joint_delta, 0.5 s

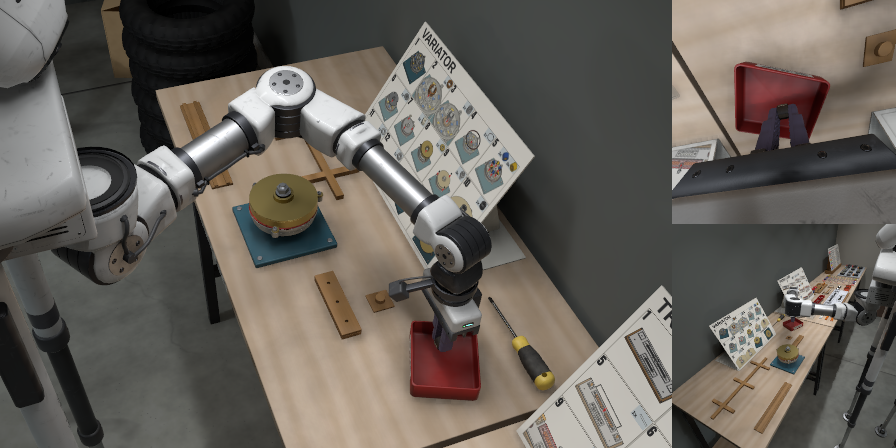R joints -32 96 98 103 86 81 -70, 716 -163 905, 0 0 -100, 0 100 0, 14. Torso joints 670. Base. Camera 248 -831 1982, 26 64 -72, 93 -36 3

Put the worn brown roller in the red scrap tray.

R504473535496533472497486 B500500500
